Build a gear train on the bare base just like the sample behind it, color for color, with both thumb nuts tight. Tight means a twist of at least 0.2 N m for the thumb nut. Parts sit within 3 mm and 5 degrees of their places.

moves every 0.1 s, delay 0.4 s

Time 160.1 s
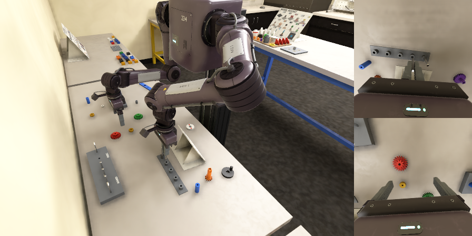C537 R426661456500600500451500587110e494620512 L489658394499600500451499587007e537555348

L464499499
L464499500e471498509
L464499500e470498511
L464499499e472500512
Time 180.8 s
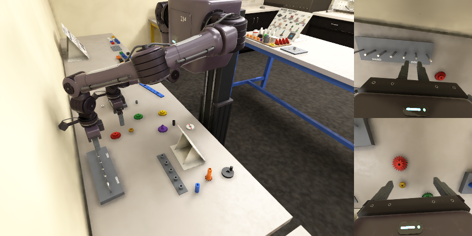C537 R426661456500600500451500587110e494621512 L421653397499600500451500587023e487555377

L541498484500500499503
L542497484
L543497484500500500504
L543499485
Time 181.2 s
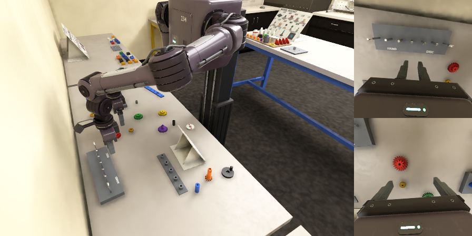C537 R426661456500600500451500587110e494621512 L439652389499600500451500587026e502553362

L542500486e535495486
L542501486
L542501487
L543502488
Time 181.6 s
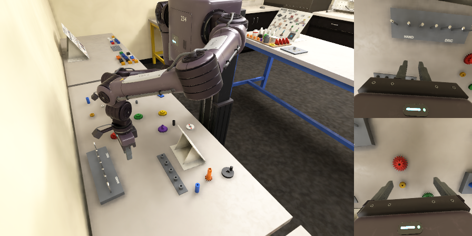C537 R426661456500600500451500587110e494621512 L458651382499600500451499587030e519552352

L544504489500500499503
L543504489
L542503489500500500504
L542503489
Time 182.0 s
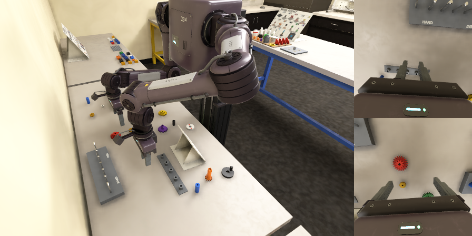C537 R426661456500600500451500587110e494621512 L477652375499600500451499587030e538550348

L542503488500500500504
L542503488
L542504489
L541508489
